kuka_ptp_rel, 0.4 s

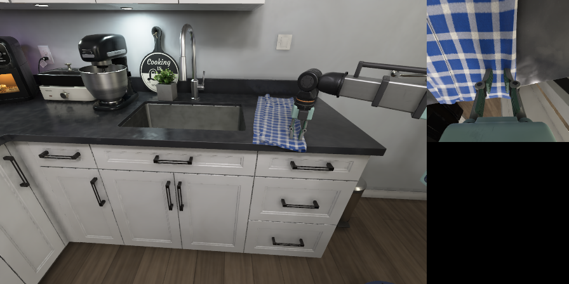R joints -55 91 76 76 -2 -90 69, 407 501 931, 3 -1 -100, -23 -97 0, 24. Torso joints 656. Base. Camera -341 804 1314, 87 5 -50, 6 -100 1

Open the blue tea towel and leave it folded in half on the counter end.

PTP_REL {A1 0.95, A2 1.90, A3 -7.5, A4 -7.6, A5 0.26, A6 -1.50, A7 -3.60}
GRIP(23.6)
